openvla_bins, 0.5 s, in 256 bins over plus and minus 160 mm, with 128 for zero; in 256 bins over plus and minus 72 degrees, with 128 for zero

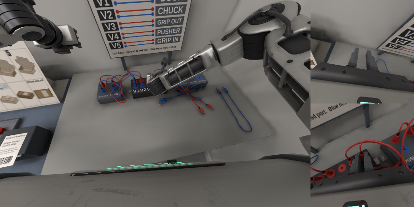R 27 -147 570, 9 -39 92, 99 9 -6, 11. L -330 -237 421, -18 -28 94, 97 -20 12, 23. Base. Head -3 57. Camera 465, 0 -54 -84

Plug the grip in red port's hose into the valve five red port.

128 128 128 128 128 128 54 128 128 128 128 128 128 53 128 128 128 128 128
